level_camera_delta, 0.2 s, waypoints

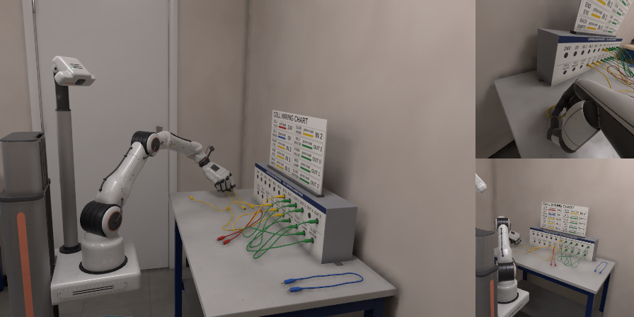R -36 552 1811, 28 91 32, 76 -1 -65, 0, tips 25 57 155, 26 74 158, 9 64 90, -14 60 80, -31 59 73. Base. Camera 573, 1 20 98, 100 -4 0

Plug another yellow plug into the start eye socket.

R469499501500493501501t501509496i502491495m500501499r499502499l500500500
